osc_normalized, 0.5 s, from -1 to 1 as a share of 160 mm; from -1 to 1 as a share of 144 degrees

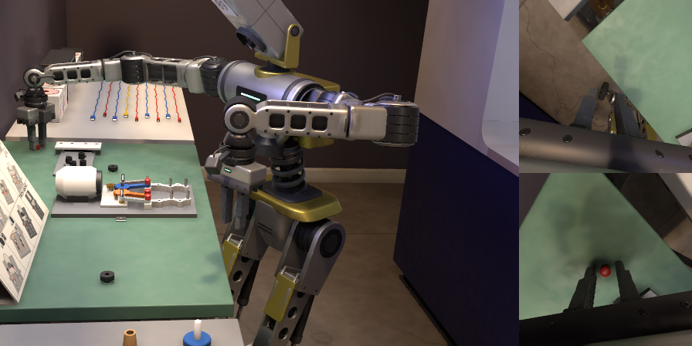R 400 -639 915, 0 0 -100, -91 -42 0, 29. L 400 320 1032, 0 0 -100, 14 -99 0, 26. Base. Camera 1149 1247 1547, -62 -71 -33, -77 64 7

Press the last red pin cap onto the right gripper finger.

[0.001, 0.001, 0.057, 0.000, 0.000, 0.000, 0.88, 0.000, 0.000, 0.000, 0.000, 0.000, 0.000, 0.53, 0.000, 0.000, 0.000]
